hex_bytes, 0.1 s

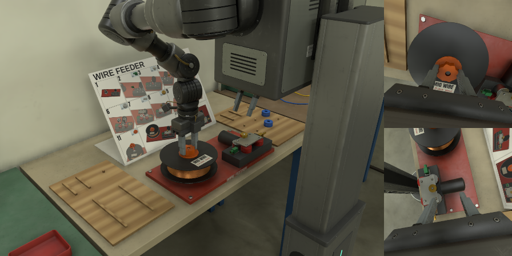R 187 572 1250, -32 89 -32, -70 0 71, 56. L -20 618 1050, 0 100 0, 70 0 71, 45. Base. Camera 731, -1 46 89, 100 1 0

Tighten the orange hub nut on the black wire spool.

8008008008008008007EB800800800800800800AEF800800800
